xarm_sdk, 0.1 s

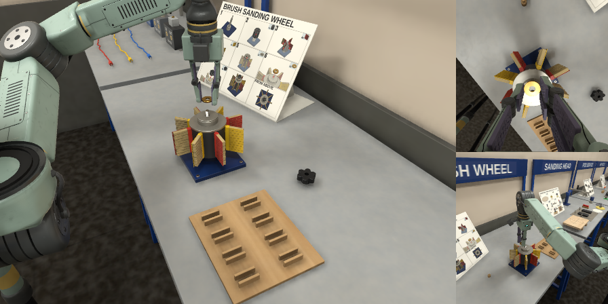R 627 233 1032, 0 1 -100, 87 -50 0, 26. Base. Camera 367 -442 1396, 34 73 -60, 90 -43 -2
arm.set_servo_cartesian([626.7, 232.9, 1032.3, -179.9, -0.7, 59.9])
arm.set_gripper_position(182)
base.move(0.0, 0.0, 0.0)

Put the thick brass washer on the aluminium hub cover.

arm.set_servo_cartesian([619.7, 213.1, 1027.3, -179.9, 0.0, 60.0])
arm.set_gripper_position(73)
base.move(-0.2, 0.1, 0.0)
